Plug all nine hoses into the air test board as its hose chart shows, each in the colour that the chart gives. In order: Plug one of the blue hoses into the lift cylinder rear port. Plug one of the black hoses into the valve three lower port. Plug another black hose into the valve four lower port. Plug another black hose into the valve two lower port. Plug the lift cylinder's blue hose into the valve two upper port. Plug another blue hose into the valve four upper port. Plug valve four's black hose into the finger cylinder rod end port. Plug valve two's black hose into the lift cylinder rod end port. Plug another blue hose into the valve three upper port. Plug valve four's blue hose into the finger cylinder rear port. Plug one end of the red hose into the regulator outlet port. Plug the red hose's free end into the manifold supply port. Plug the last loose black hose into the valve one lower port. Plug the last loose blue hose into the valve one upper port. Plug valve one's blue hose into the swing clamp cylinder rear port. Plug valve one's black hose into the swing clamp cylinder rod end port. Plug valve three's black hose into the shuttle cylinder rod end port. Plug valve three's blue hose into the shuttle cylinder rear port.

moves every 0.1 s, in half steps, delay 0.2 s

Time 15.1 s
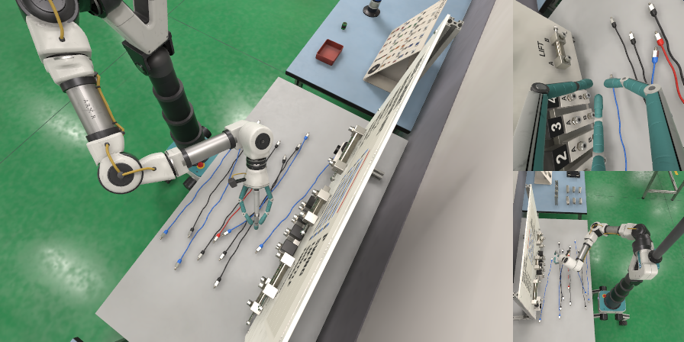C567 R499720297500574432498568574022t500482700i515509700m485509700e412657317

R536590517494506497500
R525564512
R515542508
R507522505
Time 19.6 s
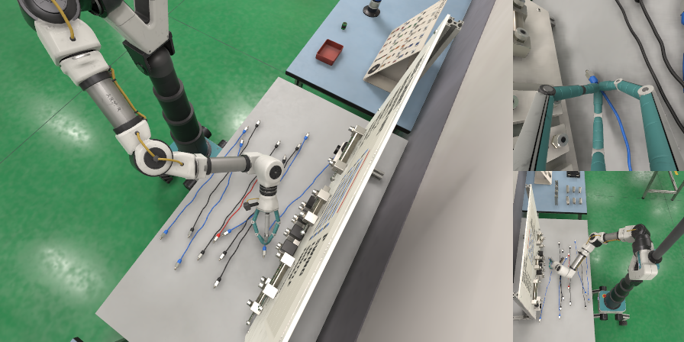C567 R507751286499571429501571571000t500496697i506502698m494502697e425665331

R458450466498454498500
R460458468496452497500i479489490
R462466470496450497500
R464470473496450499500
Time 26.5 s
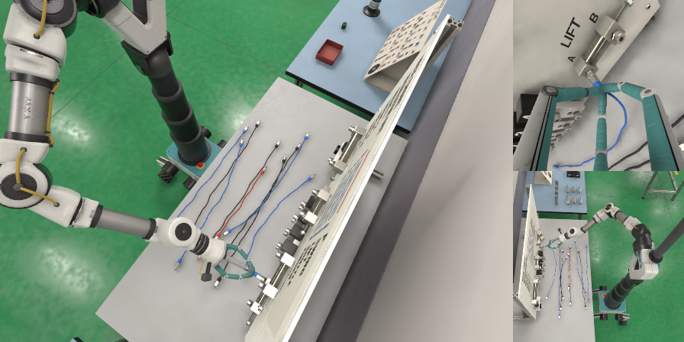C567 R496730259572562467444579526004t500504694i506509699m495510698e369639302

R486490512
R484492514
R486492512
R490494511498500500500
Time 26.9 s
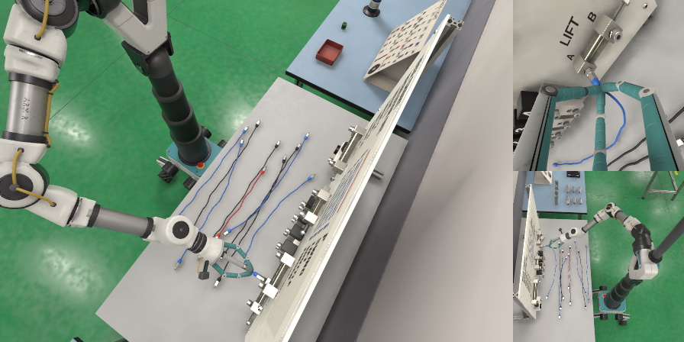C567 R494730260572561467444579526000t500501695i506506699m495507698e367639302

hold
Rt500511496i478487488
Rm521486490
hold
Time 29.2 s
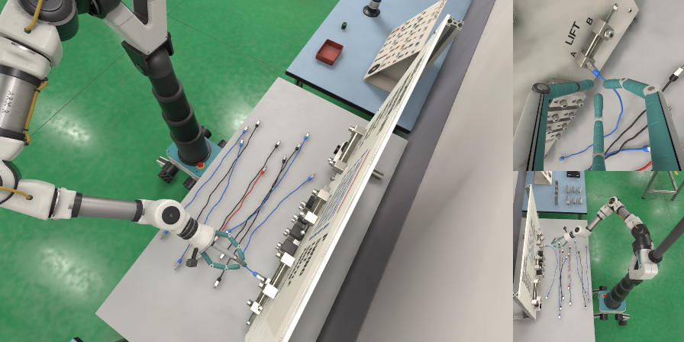C567 R486721266564567463443574535018t500485699i513508699m486508699e361628300

R477504531520534527500e538478487
R477506531523536525500
R477510531521538523500
R477512531521538521500
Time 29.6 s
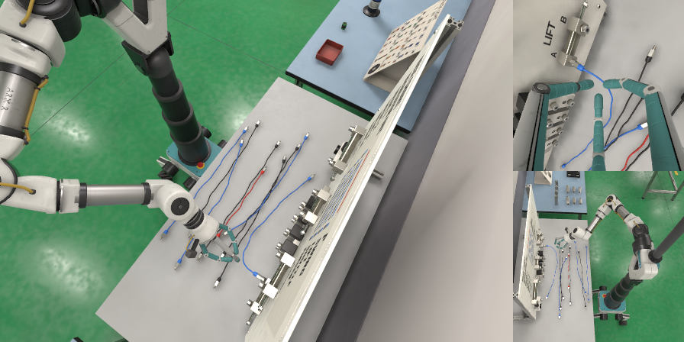C567 R480722270546580461441560554018t500485699i513508699m486508699e365622297

R475516533521540519500
R475516533520542515500
R473520534518542513500
R473522534515544510500
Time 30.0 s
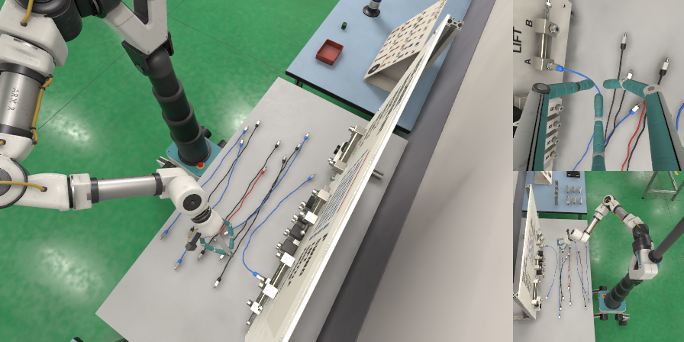C567 R475725275528589464449546573018t500485699i513508699m486508699e372622296

R473526534511546508500
R473528534505548505500
R473528534500548502500
R473528536496546499500
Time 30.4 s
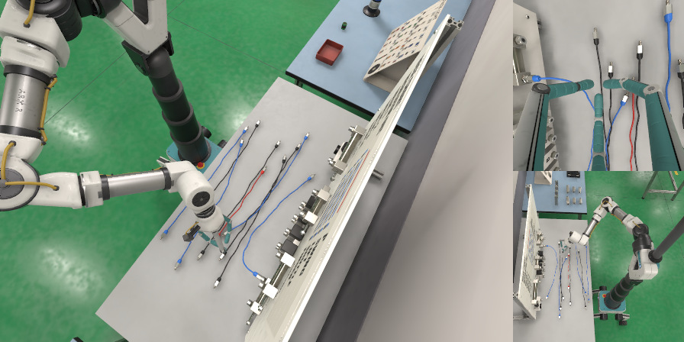C567 R470730281515593466467537587018t500485699i513508699m486508699e376624296

R475528537490546499500
R475528535484544498500e529534510
R479526533480544499500
R481524534478542501500
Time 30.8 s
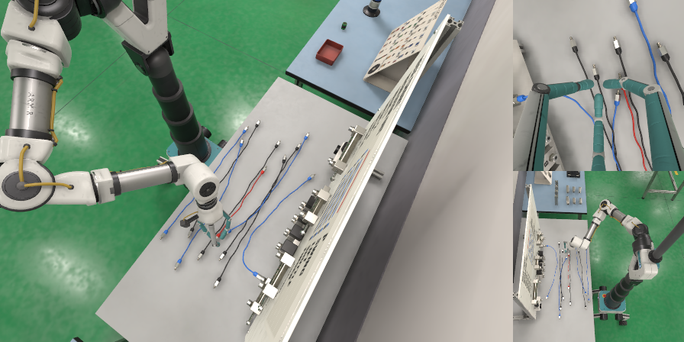C567 R465735286505592461491539592018t500485699i513508699m486508699e380629297

R486522530475540503500
R488520529473540504500
R490518527471538506500
R493514523471538508500
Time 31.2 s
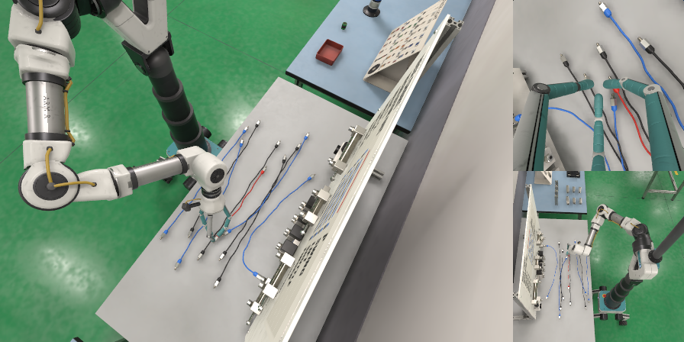C567 R461739290494586450512550586018t500485699i513508699m486508699e387635299

R495512520470536510500
R496510516474532510500
R498508512478524509500
R499504508485516506500
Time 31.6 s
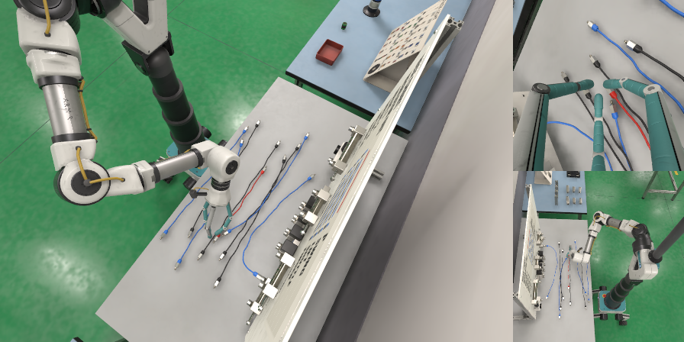C567 R459741292479577440527564572018t500485699i513508699m486508699e398644304

R497500506492510503500
R497498504
hold
R500498502
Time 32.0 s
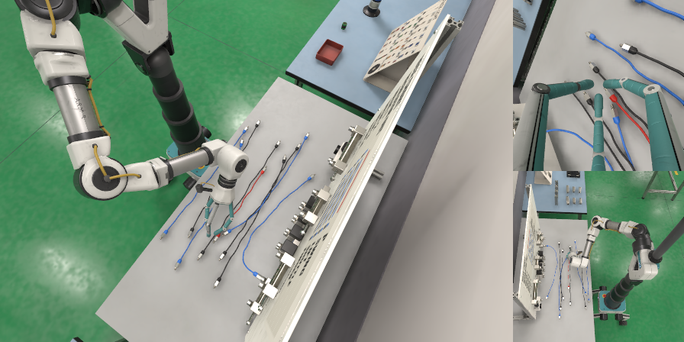C567 R458742293470571436531570564018t500485699i513508699m486508699e404649309

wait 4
R498498502
hold
hold
R500498502
hold
hold
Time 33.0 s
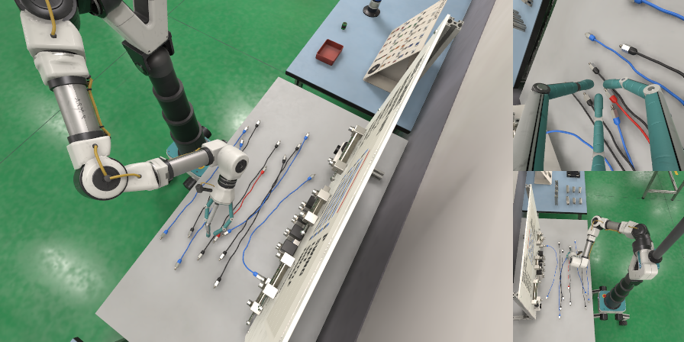C567 R458742293470571436531571564018t500485699i513508699m486508699e404649309

R495508491495500503500
R489522478491498505500
R479540461487498508500
R473552448485498508500
R473554450485498508500
R478550458
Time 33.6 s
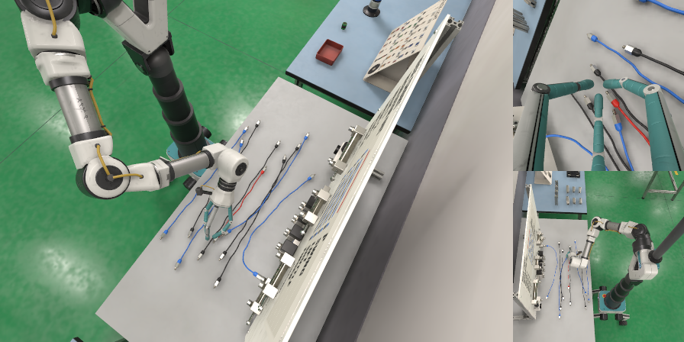C567 R457745290468568434529574561018t500485699i513508699m486508699e405651310

R487538476493498503500e508514511
R492524485e507506507
R497514493498500500500
R498506500t500503500i498498500m502499500
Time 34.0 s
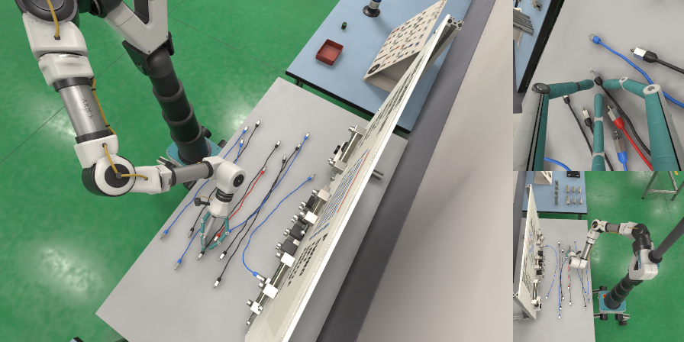C567 R453753282466562429526578556018t500485699i513508699m486508699e406654313

R500504502t500505500i496497500m504498500
Rt500505500
R500504502t500504500i497499500m504499500
Rt500504498i495498498m505498498
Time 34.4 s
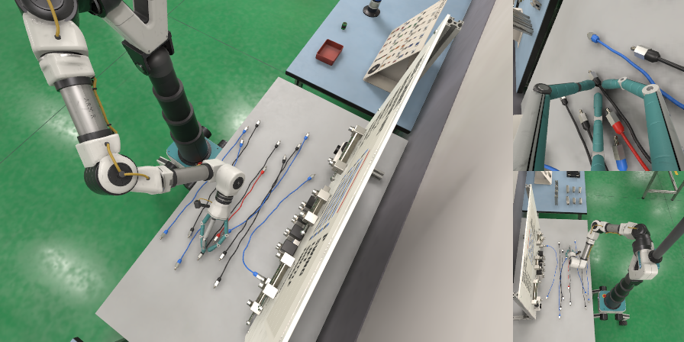C567 R452755281466561429526579556013t500487699i511506699m488506699e407655313

Rt500509497i488494496m511495496
R498502502t500507498i491496497m507497498
hold
hold
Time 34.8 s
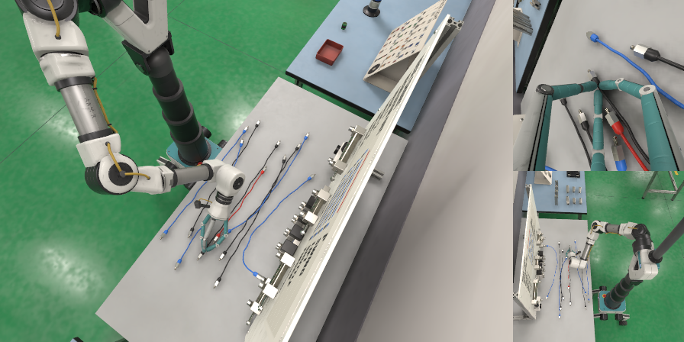C567 R452756281466561428526579556004t500491699i507503698m493503698e407655314

Rt500507498
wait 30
Rm506497498
hold
hold
hold
hold
hold
hold
hold
hold
hold
hold
hold
hold
hold
hold
hold
hold
hold
hold
hold
hold
R498494502
R498486502
R498478502
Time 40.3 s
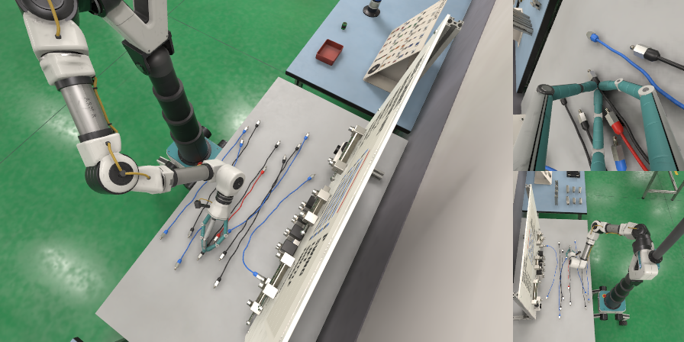C567 R452756281466561428526579555004t500490699i507503699m494503698e407655314

R500470502t500506498
R500468502t500506498i491496496m508496497
R500472502t500507498i489495496m509495497
R500480502t500508497i488494495m511495496
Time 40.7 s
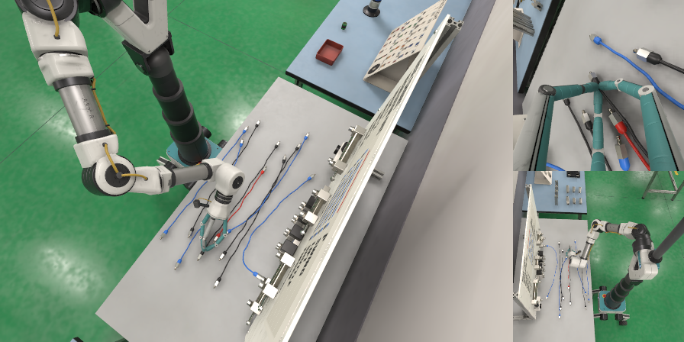C567 R452753281467562429526579556001t500494698i507503699m494503698e406654312

Rt500509496i486493494m512494495
Rt500510496i485492494m514493494
Rt500511496i484491493m515492494
Rt500512495i482491492m516491493
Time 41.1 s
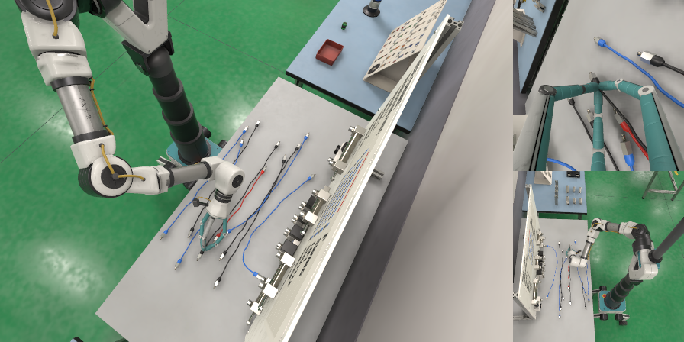C567 R452750281467562429526579556001t500494698i507503699m494503698e405652311

Rt500513495i481490491m517490492
Rt500514494m519489491
R499494504t500515494i479488490m520489491
R499488504t500516494i478488489m521488490
